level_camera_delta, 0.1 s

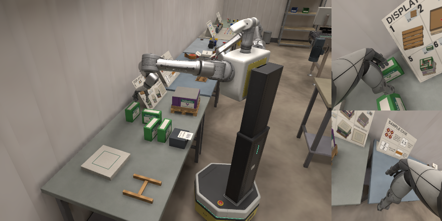R 410 794 1940, -3 100 -2, -70 0 71, 95, tips 9 -6 134, 24 103 137, 7 108 135, -11 108 132. L -189 825 1542, 2 100 3, 95 -1 -32, 68, tips 12 -9 134, 25 -93 136, 7 -93 135, -11 -94 131. Base. Camera 986, 0 51 86, 100 0 0

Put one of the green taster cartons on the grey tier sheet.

R522498515502505498501t500500500i500505498m500500500r500500500 L449506495498503502500t500500500i500500500m500501500r500500500 B500500500
